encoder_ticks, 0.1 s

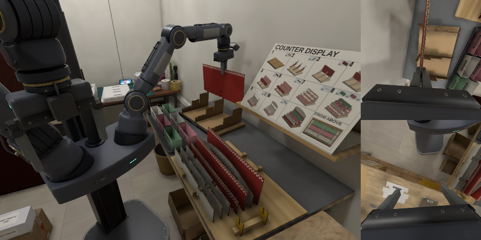R joints -9 11 15 84 -21 94 24, 407 -179 378, 0 0 -100, 0 100 0, 110. L joints 54 21 -26 50 4 85 -93, 216 727 312, 3 10 -99, -30 -95 -10, 3. Torso joints 592. Base. Camera 759 -250 585, -60 64 -47, 75 67 -4
1947,2169,2219,3001,1809,3120,2320,110,2659,2286,1755,2615,2098,3020,990,3,592,0,0,2048

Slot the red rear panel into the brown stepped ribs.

1947,2169,2219,3000,1809,3120,2320,110,2659,2287,1755,2615,2098,3019,991,0,592,0,0,2048
